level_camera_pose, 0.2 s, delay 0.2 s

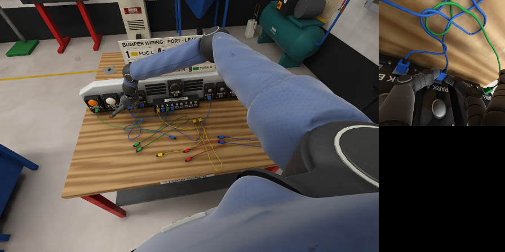R -397 818 765, -32 91 27, -81 -11 -58, 65, tips 0 -16 176, 15 126 155, -15 16 178. Base. Head -30 53. Camera 1751, 0 80 60, 100 0 0
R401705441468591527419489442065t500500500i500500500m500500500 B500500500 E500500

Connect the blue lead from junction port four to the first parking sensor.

R400704442468591527419488442051t500500503m500494498
